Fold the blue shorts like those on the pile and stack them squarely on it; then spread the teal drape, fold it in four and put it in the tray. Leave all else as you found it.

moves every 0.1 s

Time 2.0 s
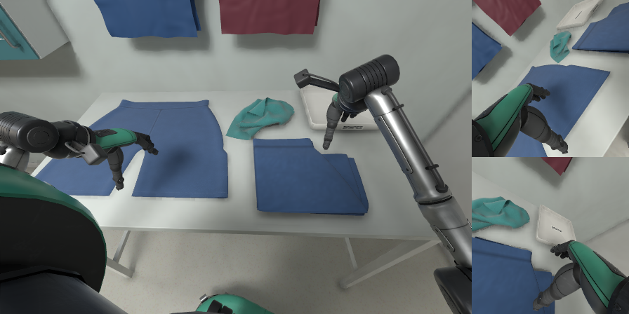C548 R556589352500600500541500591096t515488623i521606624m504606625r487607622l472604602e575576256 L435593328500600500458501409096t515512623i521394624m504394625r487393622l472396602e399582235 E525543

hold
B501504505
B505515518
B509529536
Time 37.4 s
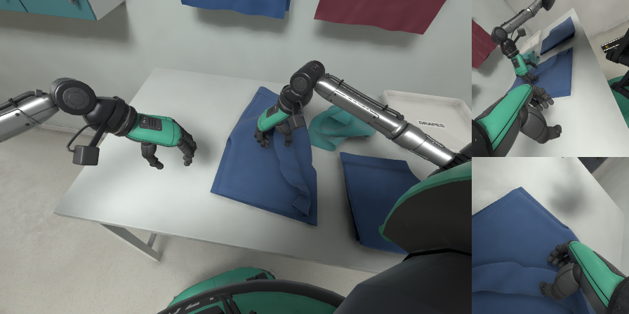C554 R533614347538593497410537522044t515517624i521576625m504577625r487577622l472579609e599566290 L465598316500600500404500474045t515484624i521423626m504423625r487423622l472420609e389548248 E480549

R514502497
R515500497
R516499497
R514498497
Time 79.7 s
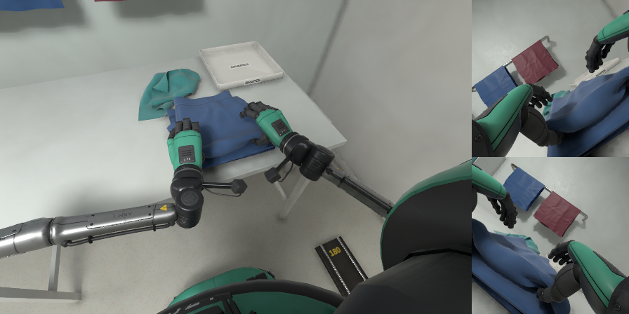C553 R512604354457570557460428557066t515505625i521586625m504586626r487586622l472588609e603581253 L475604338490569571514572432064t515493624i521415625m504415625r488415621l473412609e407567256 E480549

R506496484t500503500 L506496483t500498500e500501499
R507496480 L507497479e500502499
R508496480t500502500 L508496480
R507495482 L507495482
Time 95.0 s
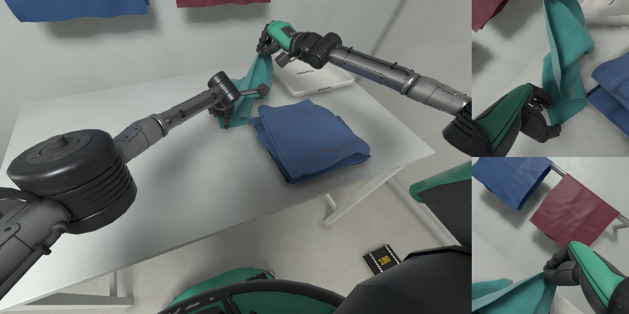C553 R521578412464577553457436564000t514542625i521551626m503551626r487547622l473549609e597548303 L492619376500600501521501402042t515482624i521424626m504425626r488424622l473422609e456552279 E480549

hold
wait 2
L499499501
hold
hold
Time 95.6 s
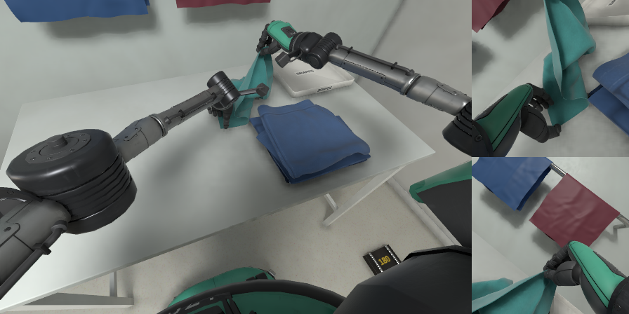C553 R521578412464577553457436564000t514542625i521551626m503551626r487547622l473549609e597548303 L492618377500600502521502402042t515482624i521424626m504425626r488424622l473422609e456552279 E480549

hold
hold
L500501504
L499502506
L500502504
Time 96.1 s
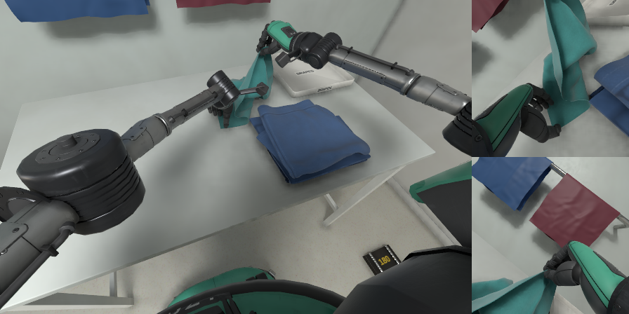C553 R521578412464577553457436564000t514542625i521551626m503551626r487547622l473549609e597548303 L492619378500600502521502402042t515482624i521424626m504425626r488424622l473422609e460551278 E480549

hold
hold
hold
L499500500
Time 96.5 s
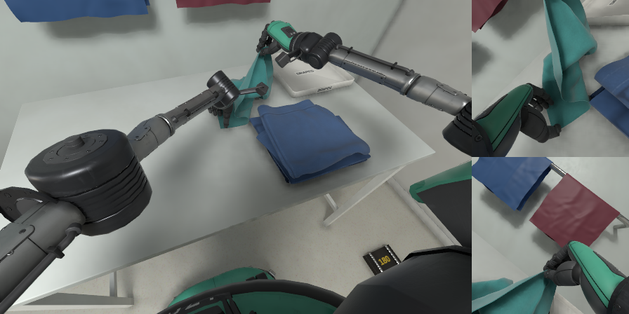C553 R521578412464577553457436564000t514542625i521551626m503551626r487547622l473549609e597548303 L492619379500600502521502402042t515482624i521424626m504425626r488424622l473422609e462551278 E480549

L499502500
L500503500
L500503499
L500503499
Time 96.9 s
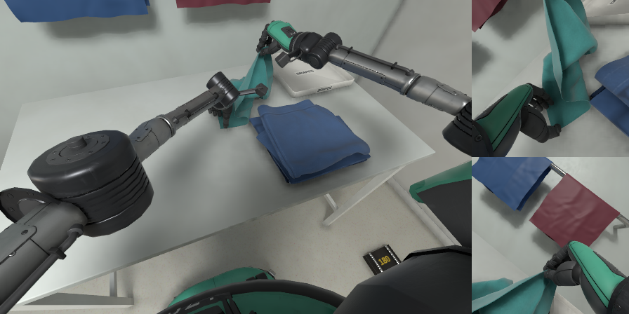C553 R521578412464577553457436564000t514542625i521551626m503551626r487547622l473549609e597548303 L492620379500600502521502402042t515482624i521424626m504425625r488424622l473422609e462551278 E480549

hold
L500503499
L500503499500500500500
hold
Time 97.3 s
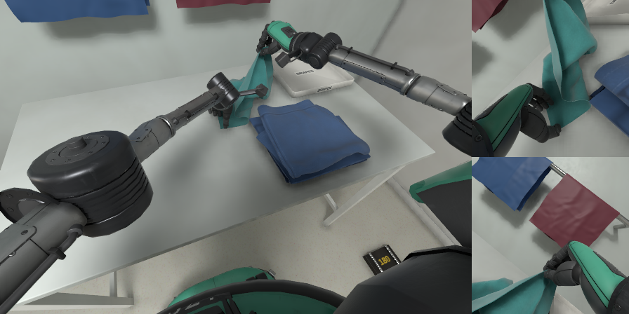C553 R521578412464577553457436564000t514542625i521551626m503551626r487547622l473549609e597548303 L492620379499600503521503402042t515481624i521424626m504425625r488424622l473422609e462551278 E480549

Li500501500
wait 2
L499503499t500495500i500506500m500506500r500505500l500504500
L499503500t500489500m500511500r500511500l500510500
Li500506500m500507500l500510500
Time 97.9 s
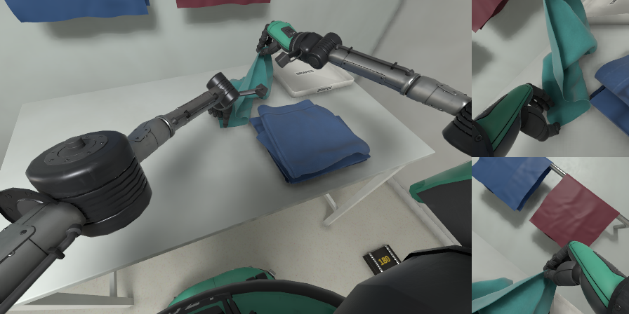C553 R521578412464577553457436564000t514542625i521551626m503551626r487547622l473549609e597548303 L491620379499600502521503402030t515476624i521430626m504432625r488431622l472429610e462552278 E480549

Lt500496500i500506500m500505500r500505500l500504500
Li500503500m500501500r500503500l500503500
L499503499t501491497i500507498m500504499r500504500l500505500
Lt502479494i500511497m500506498r500505500l500506500
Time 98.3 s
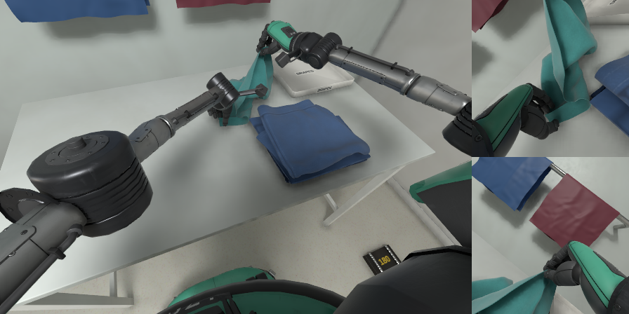C553 R521578412464577553457436564000t514542625i521551626m503551626r487547622l473549609e597548303 L491620379500600503521503402018t515469623i521436625m504436625r488437622l472435610e462551278 E480549

Lt503474491i499513496m500507498
Lt502483494m500505499r500502500l500502500
Lt501488495i500508497m500505499r500503500l500503500
L499501500t502488495i500509497m500505499
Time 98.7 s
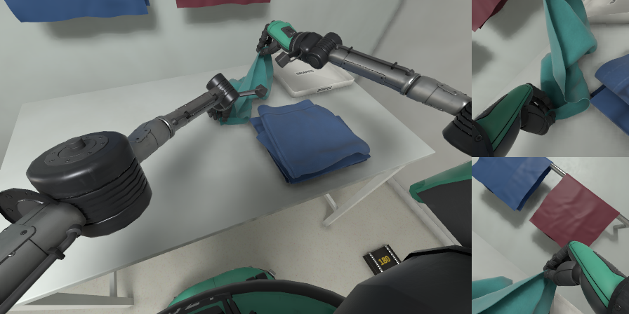C553 R521578412464577553457436564000t514542625i521551626m503551626r487547622l473549609e597548303 L491620379500600502521502402000t516455619i520441623m504442623r488440622l472438610e461552278 E480549

Lt502487495i500511497r500503500l500503500
Lt502487494m500504499r500503500l500503500
Lt502486494i499512496m500504499r500503500
R500500500 Lt502485493i499513496m500505499r500503500l500503500
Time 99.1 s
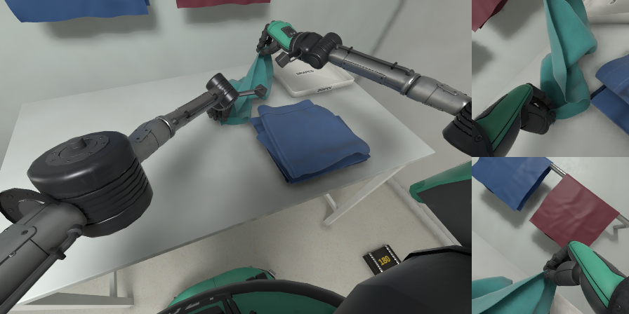C553 R521578412464577553457436564000t514542625i521551626m503551626r487547622l473549609e597548303 L491620379500600503521503402000t516455620i521442624m504445623r488445622l472442610e462552278 E480549

hold
Lt502484493r500502500l500502500
Lt502483492i500514495m501505498r500502500l500502500
hold
Li499515495m501506498
L500501499t501482492
R500499501 L499496500500500500500r500501500l501501500
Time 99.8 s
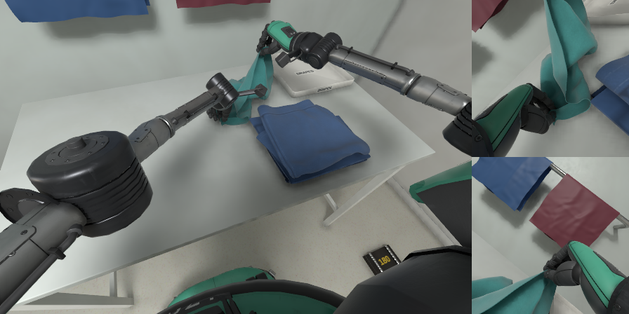C553 R521578412464577553457436564000t514542625i521551626m503551626r487547622l473549609e597548303 L491620379500600503521503402000t517455621i521442625m505447624r488447622l472445610e461552278 E480549

R499497501 L497490500501500500500t502481491i499515494m500506498
R498494500 L496480500502500500500t502480491i499516494r500502500l500502500
R496492499 L494473498503500501500
R496490499 L492468496504500501500t502480490i499517493m500506497e464489505
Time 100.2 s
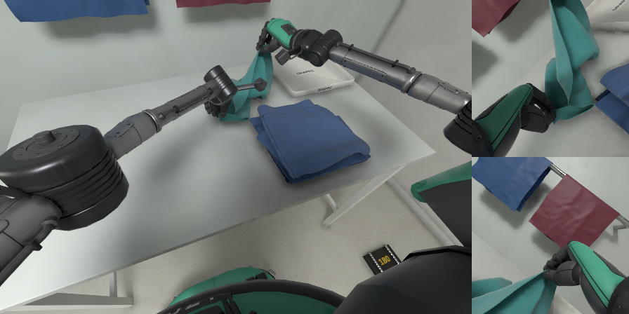C553 R520576412464577553457436564000t514542625i521551626m503551626r487547622l473549609e597547303 L490613379499600505521505402000t516455622i520442626m504447625r488449622l472447610e452551279 E480549

R495489499 L489468495505500501500t502480490m500507497r500501500l500501500
R493489499 L486469495505499501500i500518493r500501500
R491488498500501500500 L483470495504499501500
R490487497 L480471496504499501500
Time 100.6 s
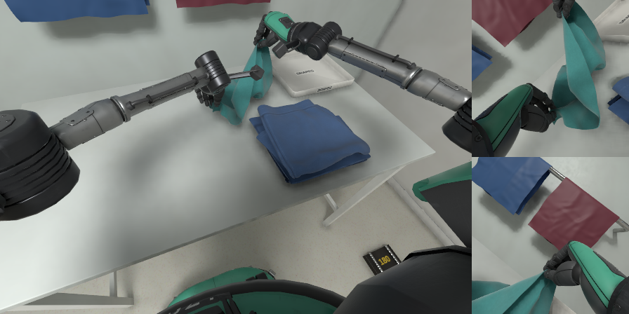C553 R518572412464577553458436564000t514542625i521551626m503551626r487547622l473549609e596547303 L485601377497599512522513403000t517455622i522442626m503448624r488450622l472448610e438546280 E480549

R490487497500502500500 L477472496505499501500t501479490m501506497r500501500l500501500
R487486496 L475473496505499501500
R486486495500502500500 L473474495505499502500e470488494
R485485495 L472475496505499502500t501479489i497518493m501507497e471487493
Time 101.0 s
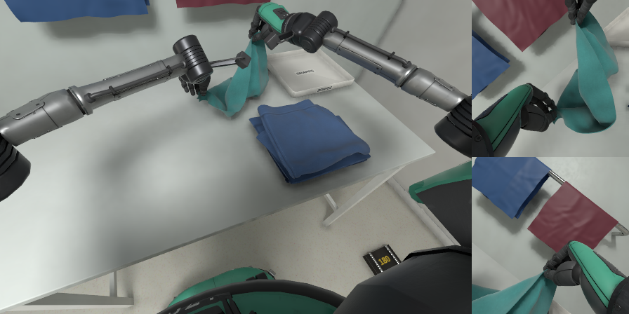C553 R514567411465577554459436565000t514542625i521551626m503551626r487547622l473549609e595549304 L476591375496598518523519404000t517454622i523442626m504448624r488451622l472449610e426543278 E480549

R485485495 L471475496505499502500e471488491
R484484495501501500500 L470476495505499501500e471491489
R484484495501502500500 L469476495505499501500i496519492r500501500l500501500e472491488
R484485494500502500500 L469476495505499501500
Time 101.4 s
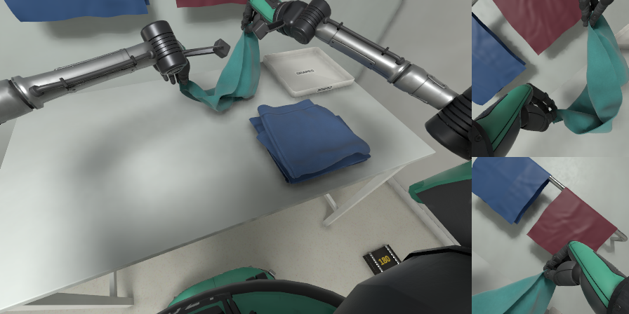C553 R507560408467576555460435565000t514542625i521551626m503551626r487547622l473549609e592549306 L463580373493596527524527407000t517454622i523442626m504448625r488451622l472449610e414538274 E480549

R484485494 L470476495505499501500
R484485494500501500500 L472476494505498501500
R484486494500502500500 L473476494505498502500
R484486493 L473476494505498502500
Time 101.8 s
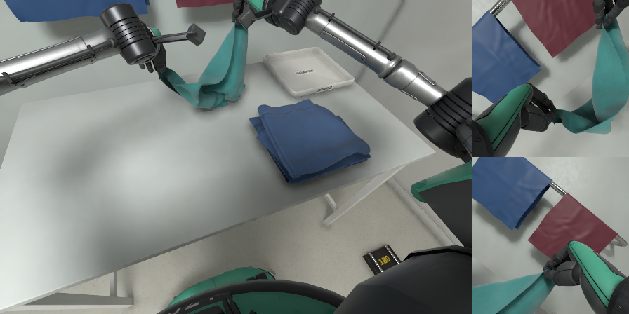C553 R501555406467577556461436566000t514542625i521551626m503551626r487547622l473549609e589550308 L453572372492594533525534409000t515454622i520442626m504449625r488452622l472450610e405536269 E480549

R485485493500502500500e492497506 L472477493505499502500e480490485
R484485492 L472477493504499501500e481489485
R484485491500501500500 L472477493504498501500
R483487490500501500500 L473477493504498501500
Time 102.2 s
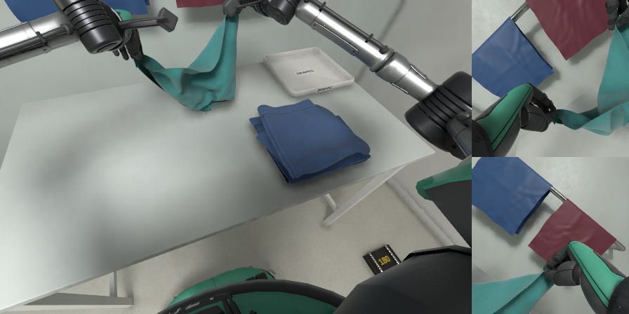C553 R494549403469577556463436567000t514542625i521551626m503551626r487547622l473549609e585549310 L440561369489591539526541412000t516454622i520442626m504449625r488452622l472450610e397532263 E480549

R484487489500502500500 L473477493505498502500
R483486489500502500500 L472477493505499502500
R484485488500502500500 L471477493505498502500
R483485487 L471477493504498501500e486492483
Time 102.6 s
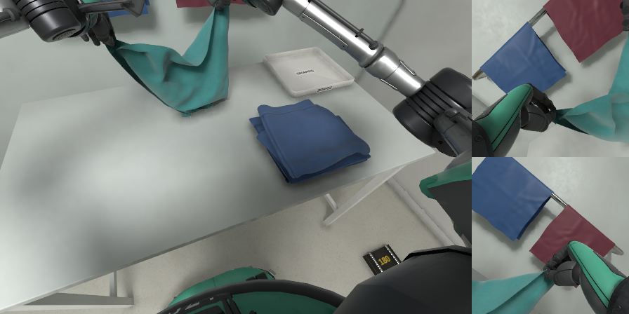C553 R489545399470577557464436568000t514542625i521551626m503551626r487547622l473549609e581549312 L431553366486589544526546415000t516454622i520442626m504449625r488452622l472450610e391530256 E480549

R483486487500502500500 L471478493504498501500e487491483
R483486487 L472479492504499502500
R483486486500502500500 L472479492505498502500
R484487487 L473480492505498501500
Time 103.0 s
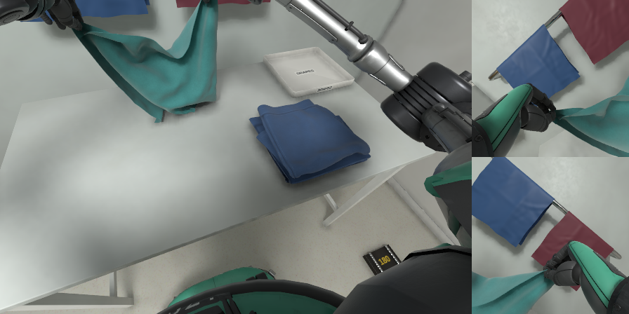C553 R481538393472577557466436569000t514542625i521551626m503551626r487547622l473549609e576549314 L418543363482585550528553420000t516454622i520442626m504449624r488452622l472450610e386527249 E480549

R485488488500501500500 L476482493504499501500
R488490491500501500500 L481486495503499501500
R491493493 L486490496502499501500
R496497496
